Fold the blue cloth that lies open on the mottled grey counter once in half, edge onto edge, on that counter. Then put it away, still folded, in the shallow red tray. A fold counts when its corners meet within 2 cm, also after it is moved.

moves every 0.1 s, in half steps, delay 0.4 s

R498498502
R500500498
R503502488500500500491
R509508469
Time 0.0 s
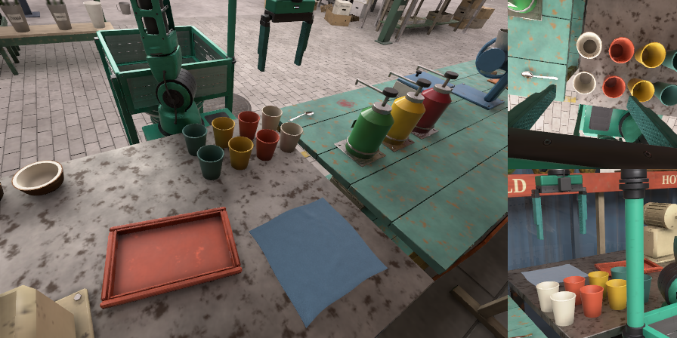C545 R521575436500600500415500448128e418497456

R517516450500500500480
R523522431
R526524419498500500470
R527528409
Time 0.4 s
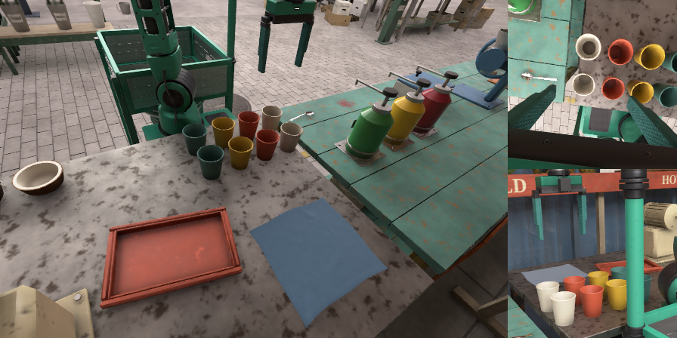C545 R521575435500600500415500448128e419496456

R529530407500502498490
R529528409
R529528409498500500489
R529530409498500500500
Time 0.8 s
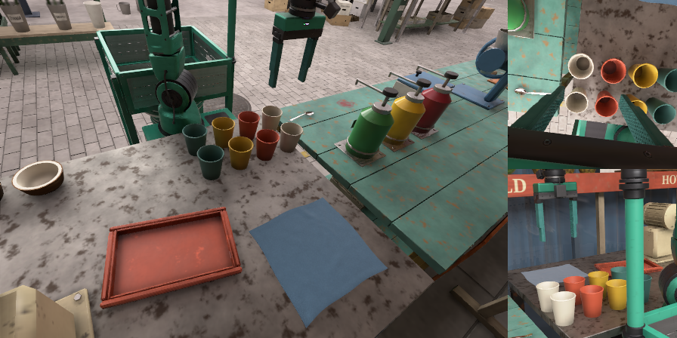C545 R527581418499600500415500448098e428496455

R531530408498502498490
R529528407
R527528411498500500490
R529530407
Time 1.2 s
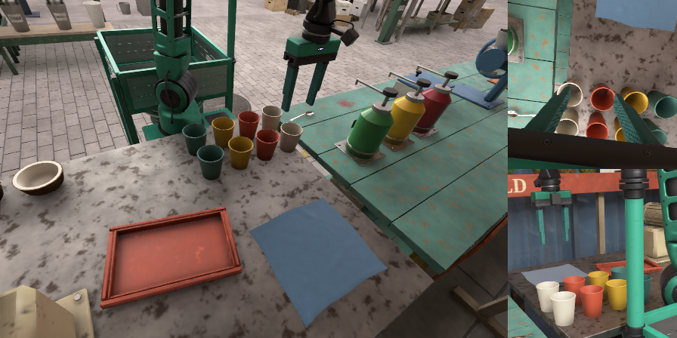C545 R533587397499600501414500448077e443496452

R529528411500500498490
R529528409500502498500
R529528407498502498489
R529530409
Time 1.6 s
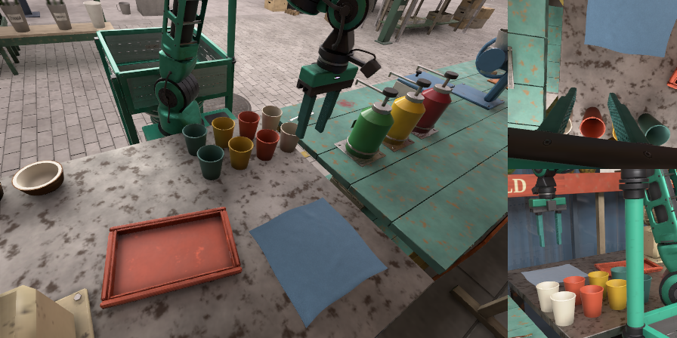C545 R540594377499600500414499449057e460499444

R529528409498500498493
R528526417500500500500
R523522427
R517518446
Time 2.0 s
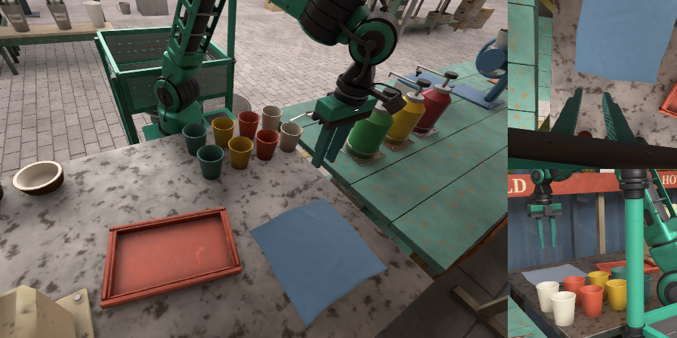C545 R547601356500600500414500450036e473506431

R511510467
R505502487498500498500
R500500496498502498497
hold
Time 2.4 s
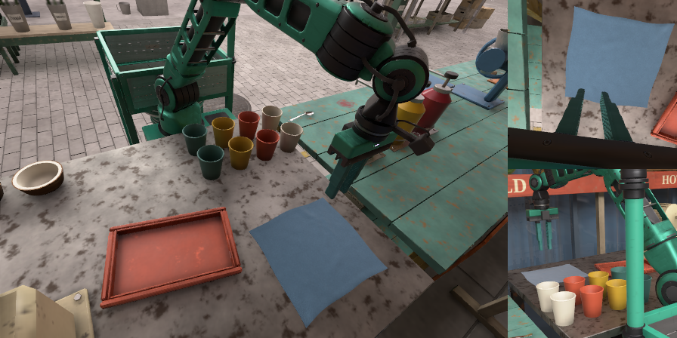C545 R553606338499600501413500450029e482516415

hold
R500498504500498500497
R498498504500498500497
R498498502
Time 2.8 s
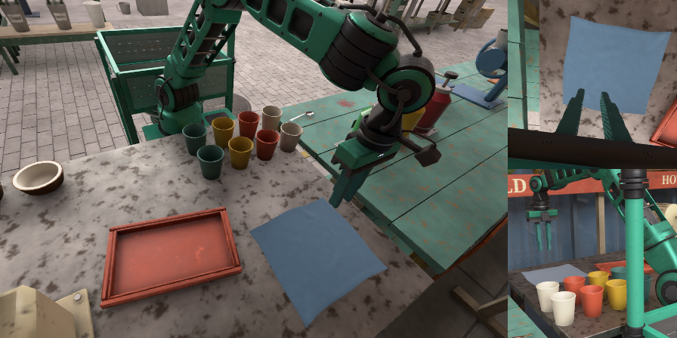C545 R554608335500600500413500450029e484518411

hold
hold
hold
hold
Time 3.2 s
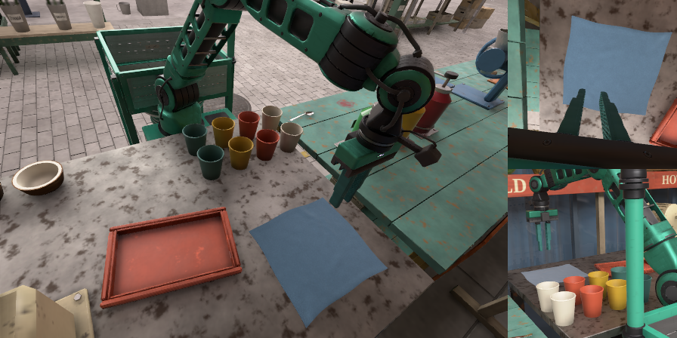C545 R554608335500600500414500450026e484518411

hold
R499496506
hold
hold
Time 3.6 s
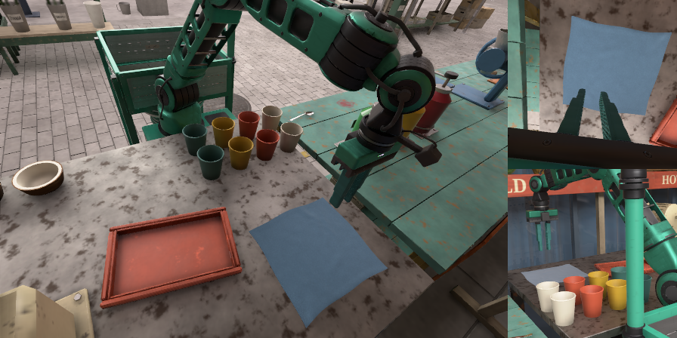C545 R554608335500600500414500450026e484518411

hold
hold
R506508503
R517520504
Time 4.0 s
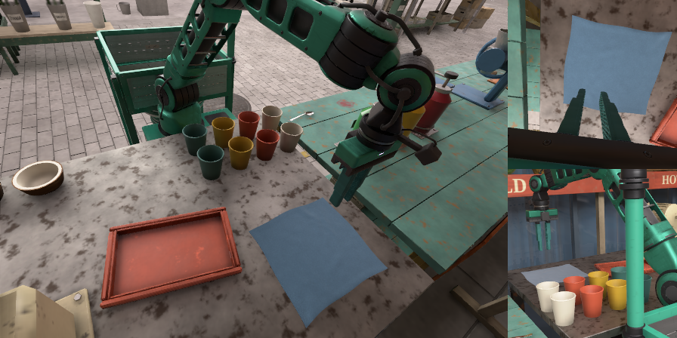C545 R554607335500600500414500450026e484518411

R531538507
R541550508
R553564509500502500500
R559572508
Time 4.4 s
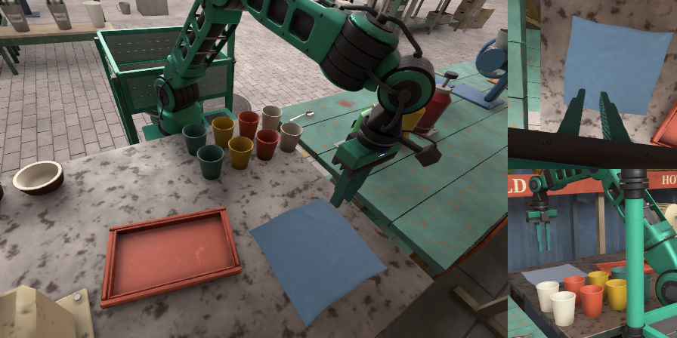C545 R555609335500600500414500450026e484518411

R555568506
R545558507
R531544507
R517534504
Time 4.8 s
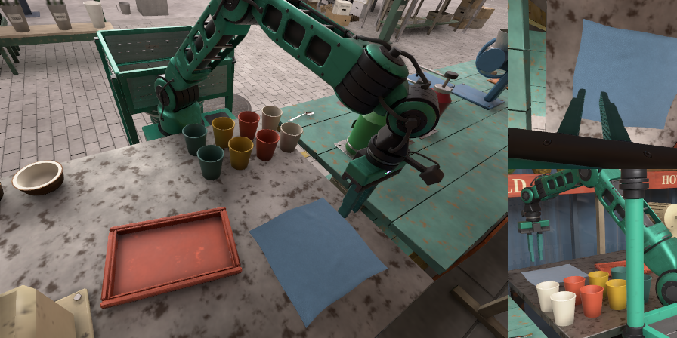C545 R565621336500600501413500450026e491524408

R504528502
R502528502
R500526502
R498520504
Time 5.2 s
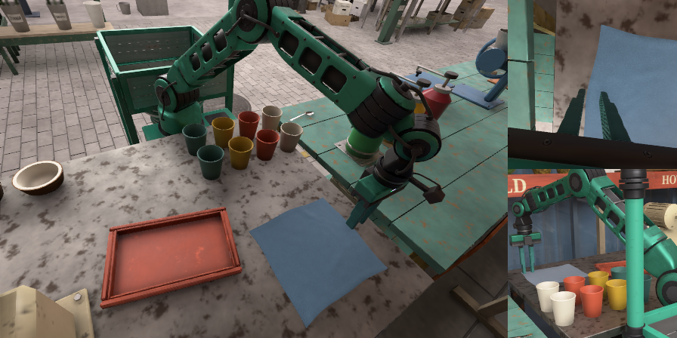C545 R574633337500600500413500451026e499532406

R498510504
hold
hold
R500502504500500500488
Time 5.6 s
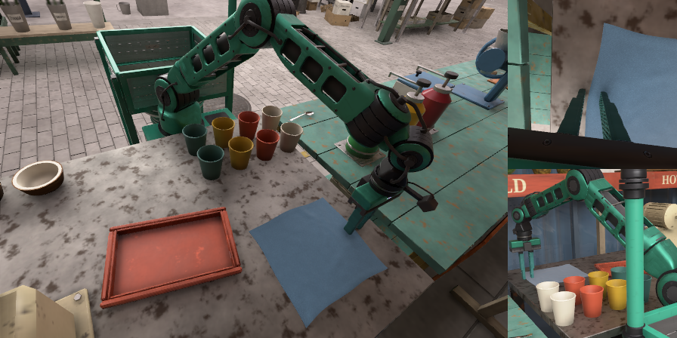C545 R574639337500600500413500451026e501534405

R500502504500500500474
R501502506
R503502506
R503502506
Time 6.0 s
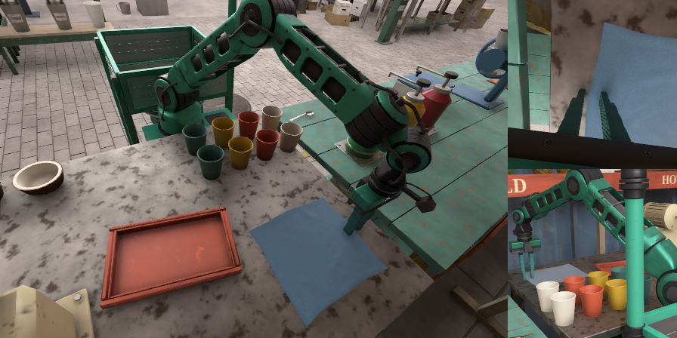C545 R574640337500600500413500451026e502534405

hold
R501502506
R503502506
R503502506
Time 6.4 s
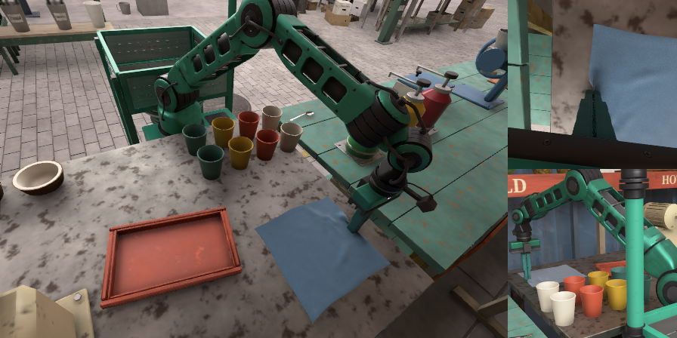C545 R575640337500600500413500451002e502535405

R501502506
R498496504505500489500e498524464
R496490502512498481500e474516446
R494488501515498472500
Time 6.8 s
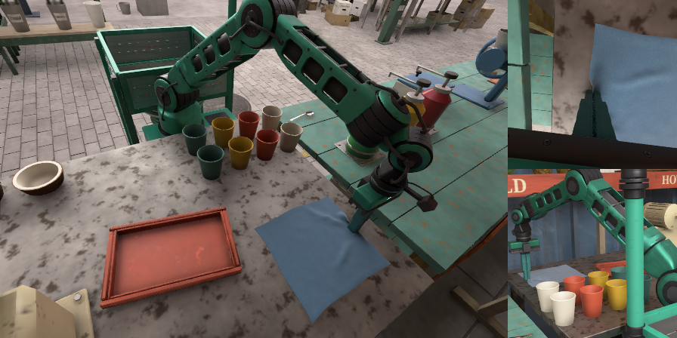C545 R575640337500600500413500451002e502535405

R494490499517500468500
R492492499519500468500
R492492499521500468500
R492492499521500466500
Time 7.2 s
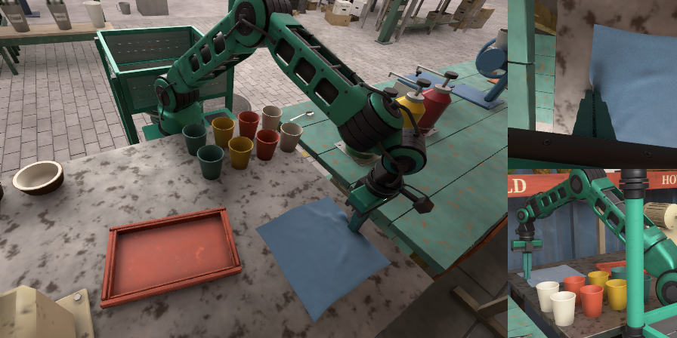C545 R575639338509599505414510450002e499534403

R492492499519500466500
R492492499519500468500
R490494497519500468500
R490496497519500468500
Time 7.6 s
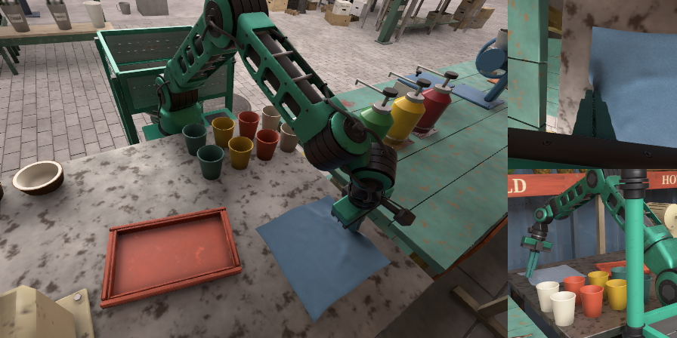C545 R574638337532593518419537454002e485531392

R490492499519500466500
R490492499521500466500
R487492495519500470500
R477492490512500479500
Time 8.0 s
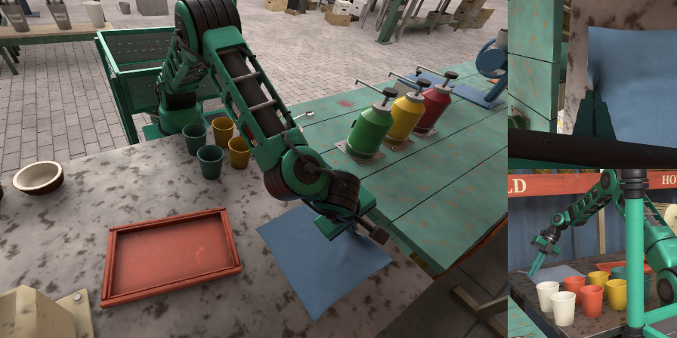C545 R573637336550582528429558460002e473534381

R466492485
R460490480
R455490476498498504500
R453488477495498509500
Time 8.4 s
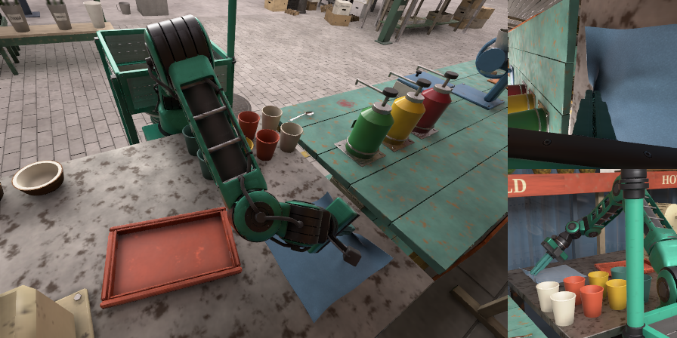C545 R570636334569561539446579470002e462543369

R451486477493500513500
R447482473492500517500
R441482470490500519500e508506497
R436484466488500521500
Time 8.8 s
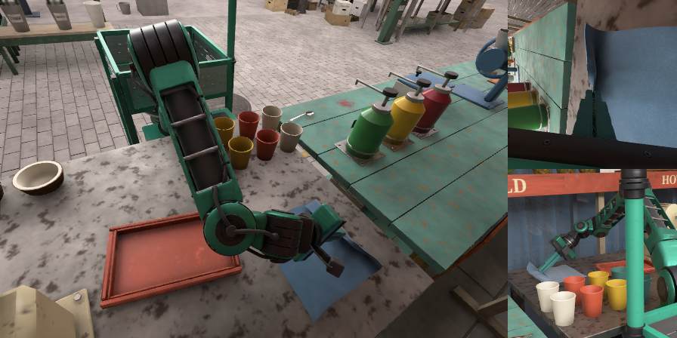C545 R561634329569561539447579470002e455544366

R436490468486498524500
R434496467484498524500
R434498467485500526500
R445500473488500521500
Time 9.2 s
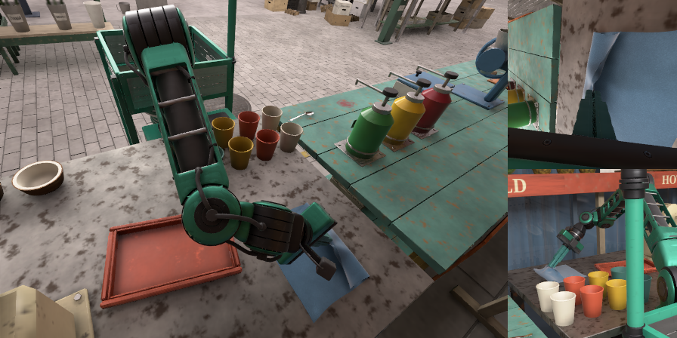C545 R549631322560572534437570465002e453539369

R462500482492500517500
R479500490
hold
hold
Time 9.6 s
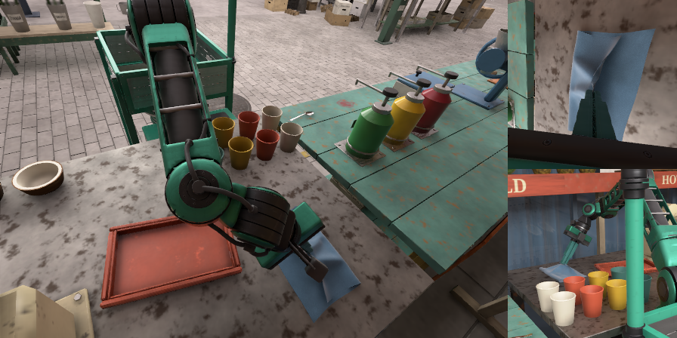C545 R535630315547584527427554458002e454534374

R498498504498500500500
hold
hold
hold
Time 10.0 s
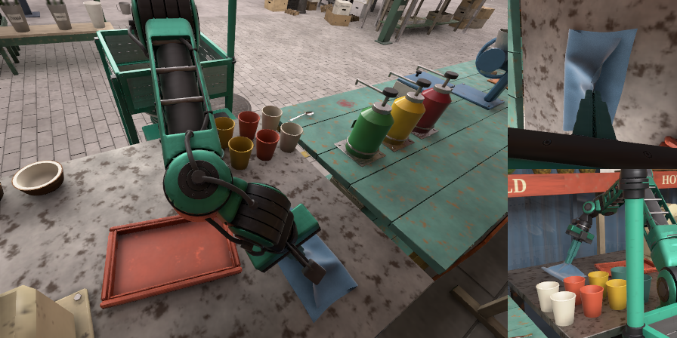C545 R532630313542587525424549457002e455533375

hold
hold
R487500495498500502500
R477504490496500504500
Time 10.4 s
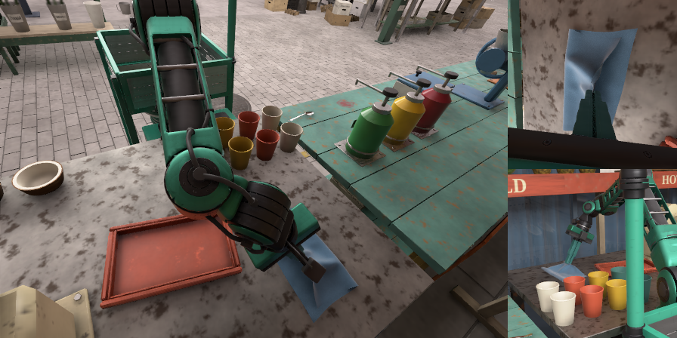C545 R532630313542587524424548457002e456532376

R475514489497500506500
R479522492495500509520
R483528494495500509500
R490522499497500506500
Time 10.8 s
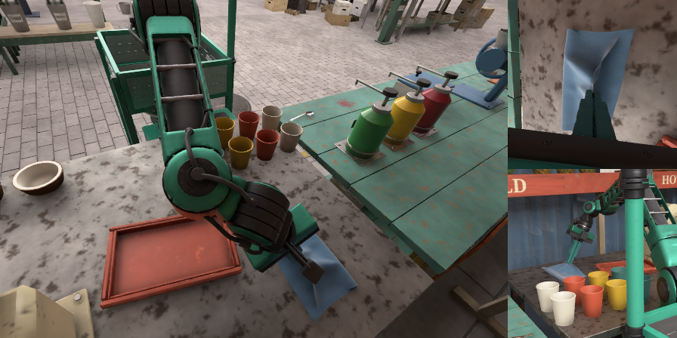C545 R531630312542588524424548456002e456532376

R494514501498500504500
hold
hold
hold
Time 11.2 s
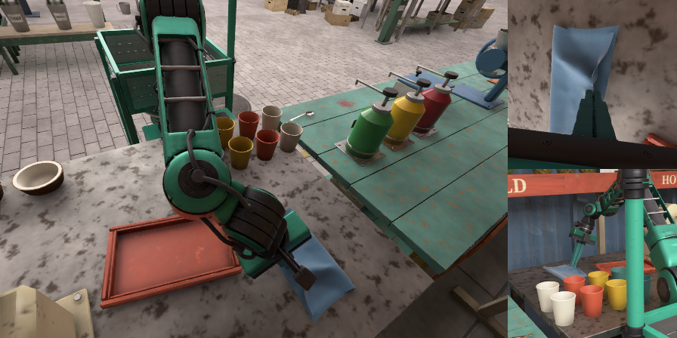C545 R527635310537590521422543455002e458532377

hold
R494484501497500506504
R492468499491498513508
R495454507488488517500
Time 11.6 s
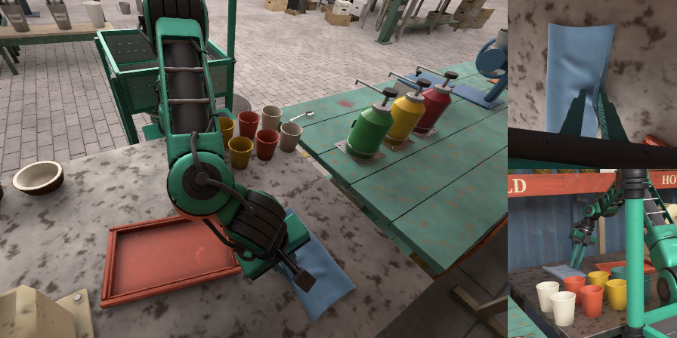C545 R526637309536591520421541455022e459532377

R497454514486476518500
R509464525483456512500
R518472536485438508500
R520480540486434505500
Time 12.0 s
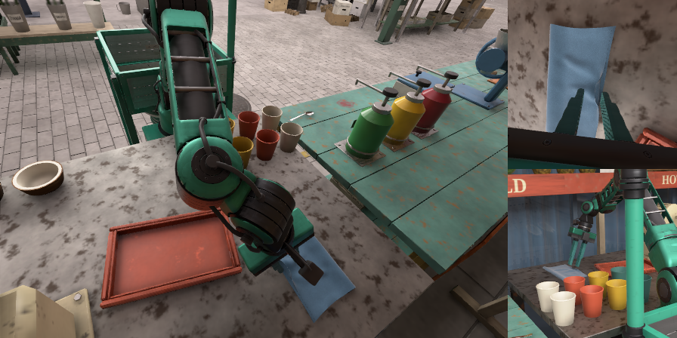C545 R525632309530594517419534452030e461530380

R522478542486432503500
R523478544486432503500
R522480542486432505500
R522478542488432505500e558522514
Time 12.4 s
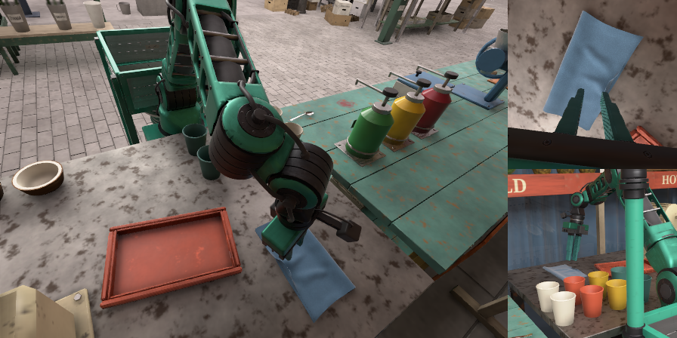C545 R528625314517598514440522423030e469526388

R524478540488432505500
R522480542486432505500
R522480540486434503500
R522482536488442503500
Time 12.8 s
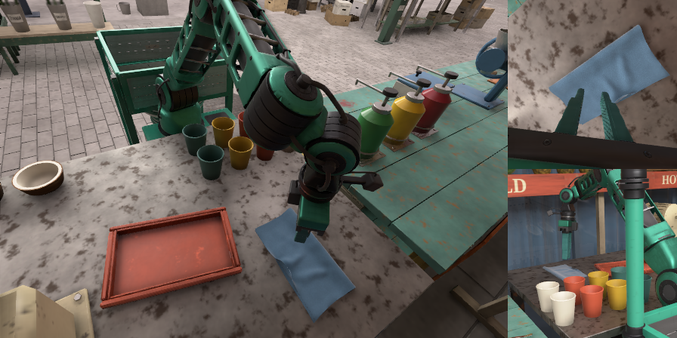C545 R533621323508599510486511402030e479524397

R515486527492456503500
R508492517496474502500
hold
hold
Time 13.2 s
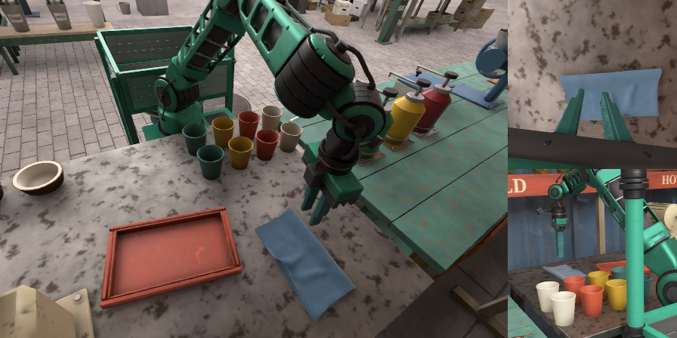C545 R538617330502600504530503405030e490523410

R496498504
hold
hold
hold
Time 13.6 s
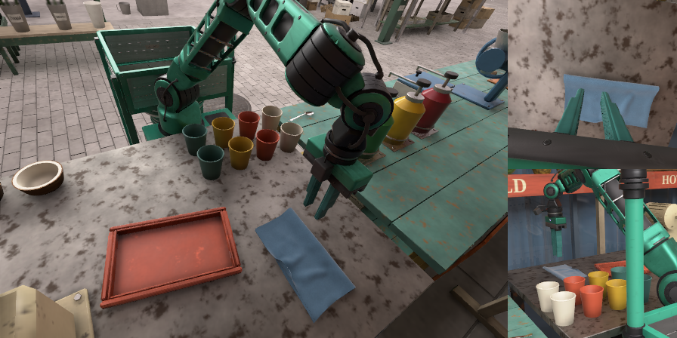C545 R540615333500600501550501413030e494522415

hold
hold
R487508507498500500500
R473520513498500498500
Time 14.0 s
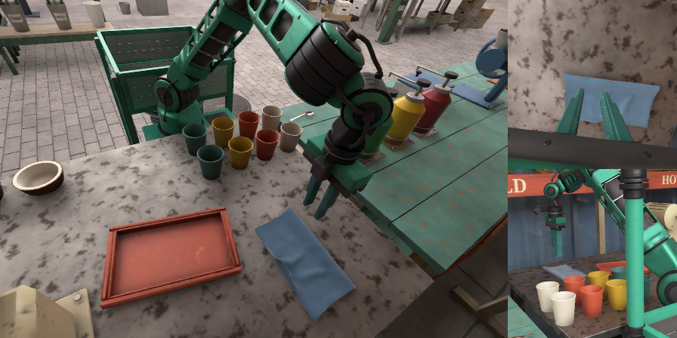C545 R540615333500600501550501413030e493522415

R460536520496500498500
R446548522496500498500
R436554527496500498500
R436554525496500498500
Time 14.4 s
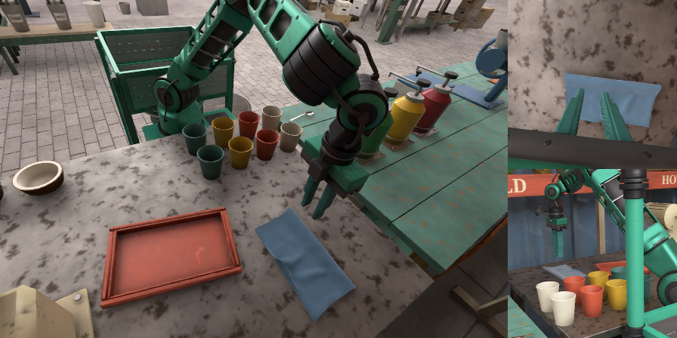C545 R539616333500600500550500413030e494522416

R454544521496500500500e535524505
R471536511
R485532508498500500500
R492528505
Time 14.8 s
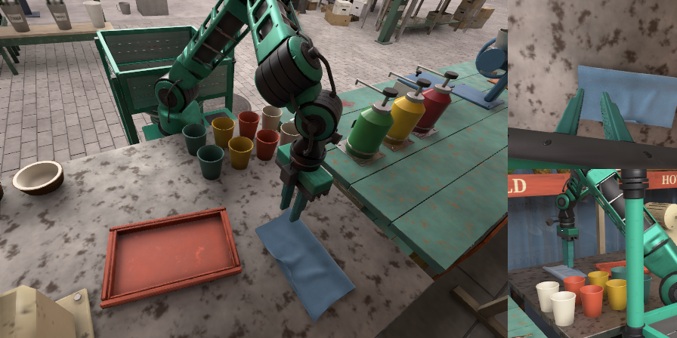C545 R526628338502600498550497413030e497520426

R498526502
R498524502500500502486
R498512504
R499502506500500500470
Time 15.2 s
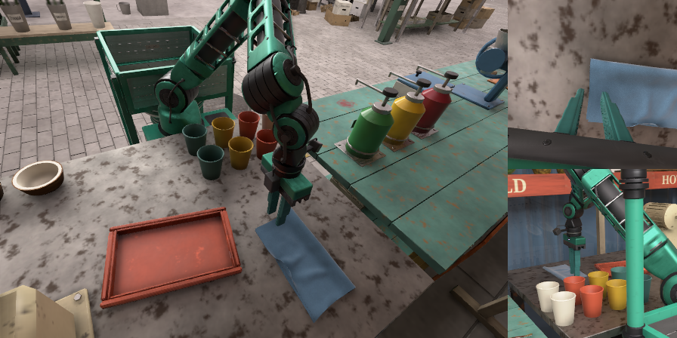C545 R521636340503600496550495413030e501522431

hold
R497502506
R497504506
R497504508
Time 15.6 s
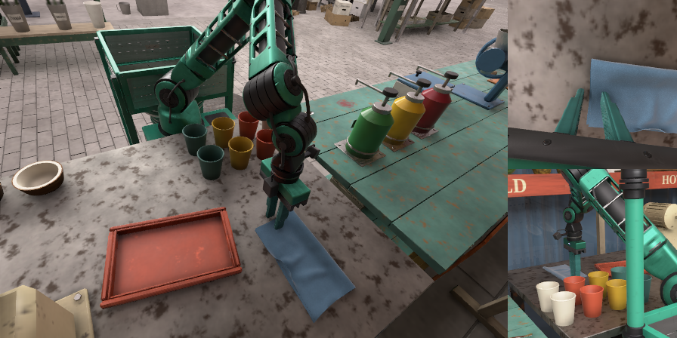C545 R521640340502600496550496413030e503524430

hold
R497504506
R497504506
R497502506
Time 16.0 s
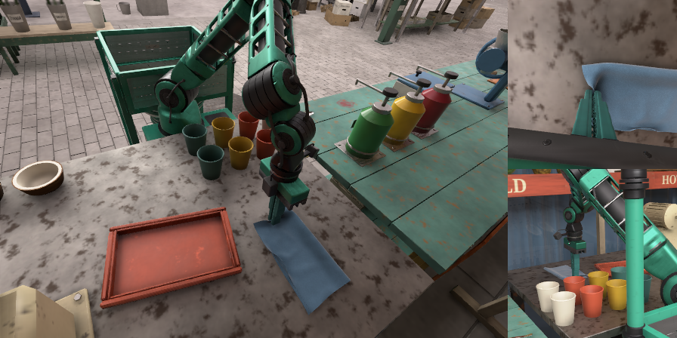C545 R521640340502600496549495413003e503523430

R498494504
R500482502
R502466496
R503454494
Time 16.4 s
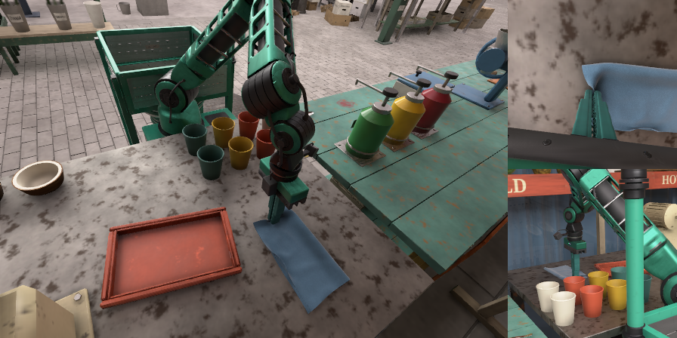C545 R520640341503600496550495413003e503523431

R503458494
R502468498
R500484500
hold
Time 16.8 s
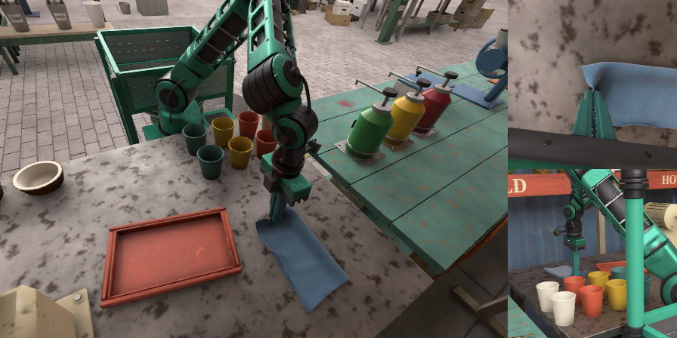C545 R521635340502600497550496413003e501522431

hold
hold
R500486500500504500500
R504474496500510500500e507514469
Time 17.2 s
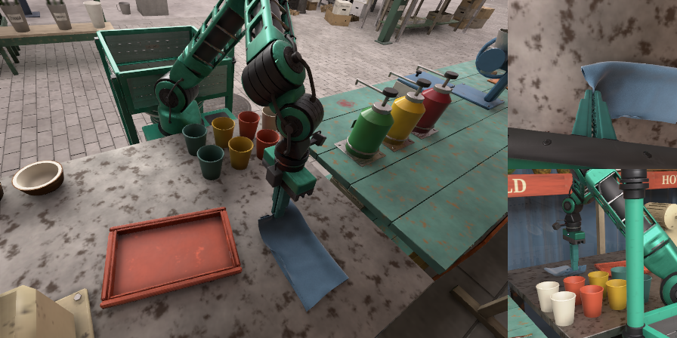C545 R521630339502600497550496413003e498520430

R505458489500518500500
R509444485500524500500
R510426481500530500500
R512418479500534500500
